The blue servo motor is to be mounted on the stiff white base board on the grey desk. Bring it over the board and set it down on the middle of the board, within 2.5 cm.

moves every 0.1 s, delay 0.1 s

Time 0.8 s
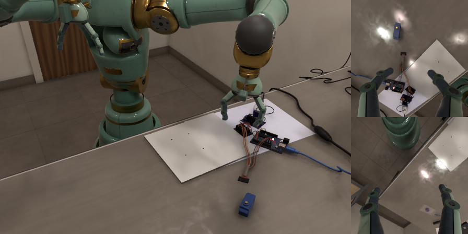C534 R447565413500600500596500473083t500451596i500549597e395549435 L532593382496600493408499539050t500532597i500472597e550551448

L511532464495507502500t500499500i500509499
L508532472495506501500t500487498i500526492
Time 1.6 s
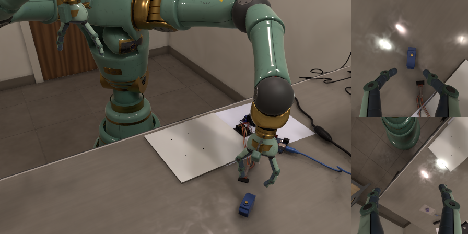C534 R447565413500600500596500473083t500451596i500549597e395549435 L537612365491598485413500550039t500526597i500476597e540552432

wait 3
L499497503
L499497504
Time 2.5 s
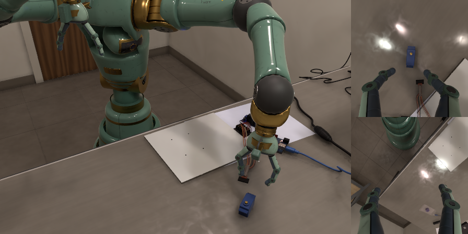C534 R447565413500600500596500473083t500451596i500549597e395549435 L537612365491598485413500549042t500527597i500474597e541552433

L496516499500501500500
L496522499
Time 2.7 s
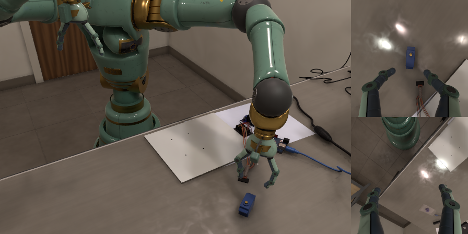C534 R447565413500600500596500473083t500451596i500549597e395549435 L536613365492599485413500549042t500527597i500474597e540552433

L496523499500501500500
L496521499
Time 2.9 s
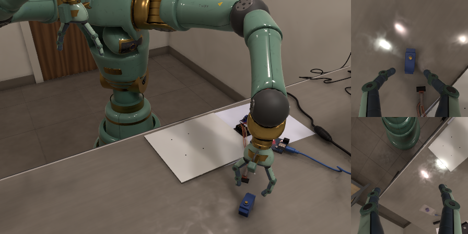C534 R447565413500600500596500473083t500451596i500549597e395549435 L535620364491599485413500550042t500527597i500474597e539554431

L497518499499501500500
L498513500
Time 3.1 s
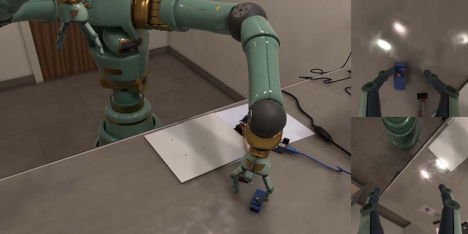C534 R447565413500600500596500473083t500451596i500549597e395549435 L535623364491599485414500551042t500527597i500474597e537556429

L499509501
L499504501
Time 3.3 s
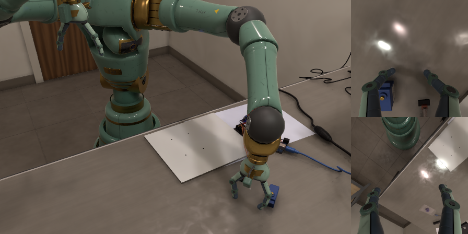C534 R447565413500600500596500473083t500450596i500549597e395549435 L535627363491598485414500551042t500527597i500474597e537558428

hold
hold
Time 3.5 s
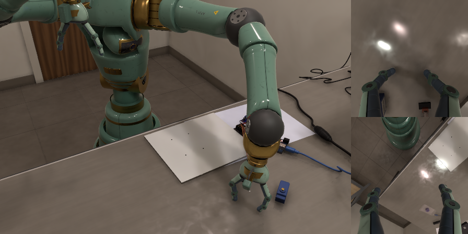C534 R447565413500600500596500473083t500451596i500549597e395549435 L535628363491598485414500551042t500527597i500474597e536558428

hold
L500491502
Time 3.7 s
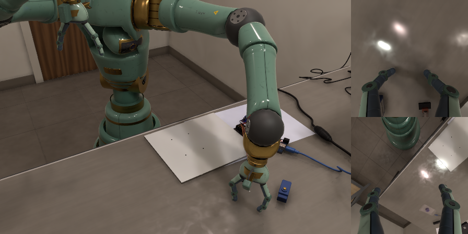C534 R447565413500600500596500473083t500451596i500549597e395549435 L535628363491598485414500551042t500527597i500474597e536558428

Re501500500 L501483502e499491500
L503476504
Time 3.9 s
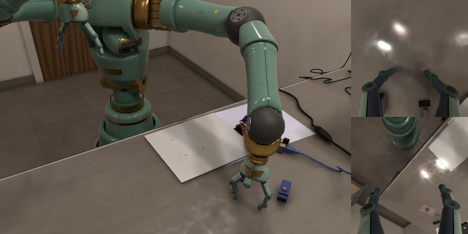C534 R447565413500600500596500473083t500451596i500549597e395549435 L535626363491598485414500551042t500527597i500474597e536558428

L507473506
L514475508
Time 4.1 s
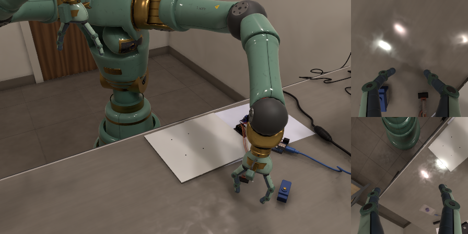C534 R447565413500600500596500473083t500451596i500549597e395549435 L535622363491598485414500551042t500527597i500474597e537555429

L519480510
L522491512
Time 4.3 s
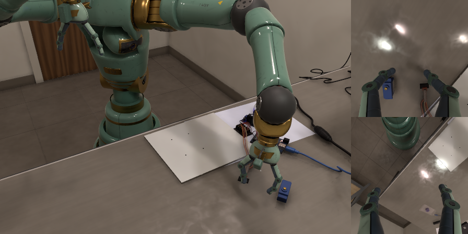C534 R447565413500600500596500473083t500451596i500549597e395549435 L539616365491598485414500551042t500527597i500474597e539553431

L523502512
L521513511
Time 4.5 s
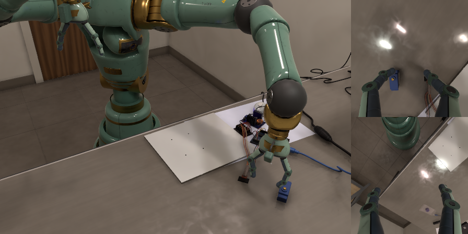C534 R447565413500600500596500473083t500451596i500549597e395549435 L544615367491598485414500551042t500527597i500474597e542553434

L516520509
L510522507
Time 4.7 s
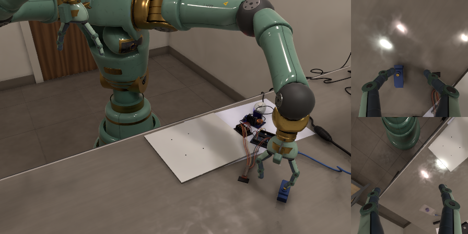C534 R447565413500600500596500473083t500450596i500549597e395549435 L549619369491598485414500551042t500527597i500474597e543555435

L505520504
L501516503
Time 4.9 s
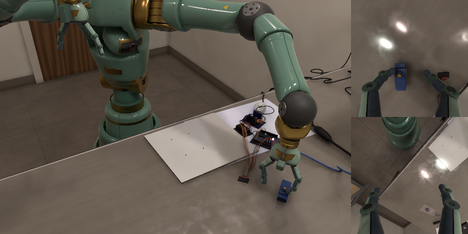C534 R447565413500600500596500473083t500450596i500549597e395549435 L551623370491598485414500551042t500527597i500474597e543557435

L500512503
L500511503i500499502
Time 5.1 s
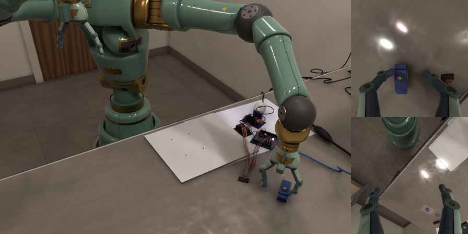C534 R447565413500600500596500473083t500451596i500549597e395549435 L551625370491598484414501551041t500527597i500474595e543558435

hold
R499499502 L498498502
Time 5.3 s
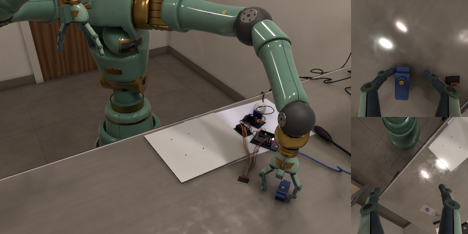C534 R448565412500600500596501473083t500450596i500549597e395549435 L552629370491598485414500551043t500526597i500473597e542560434

hold
hold
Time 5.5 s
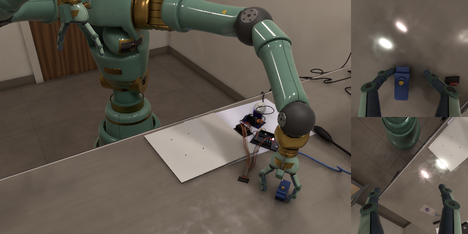C534 R447565413500600500596500473083t500450596i500549597e395549435 L551628370491598485414500551042t500526597i500473597e542560434

hold
L504498506
Re501501500 L509497509e502498502
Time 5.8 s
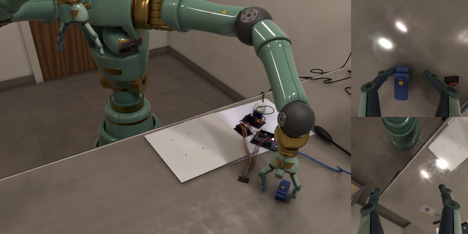C534 R447565413500600500596500473083t500450596i500549597e395549435 L551628370491598485414500551042t500526597i500473597e542560434

L509497509
L506497507
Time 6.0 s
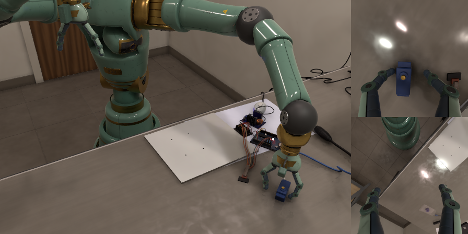C534 R447565413500600500596500473083t500450596i500549597e395549435 L553628372491598485414500551042t500526597i500473597e543559435

hold
hold
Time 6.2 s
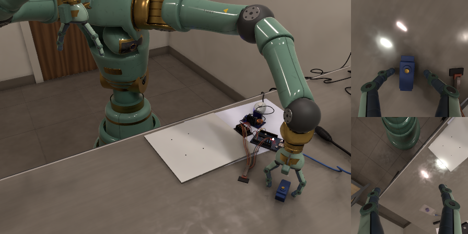C534 R447565413500600500596500473083t500450596i500549597e395549435 L555628373491598485414500551042t500526597i500473597e544559436

hold
Lt500495500i500505500
hold
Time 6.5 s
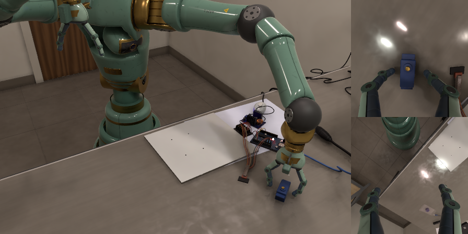C534 R447565413500600500596500473083t500450596i500549597e395549435 L555628373491598485414500551042t500526597i500473597e544559436

Lt500495500i500505500
Lt500495500i500505500
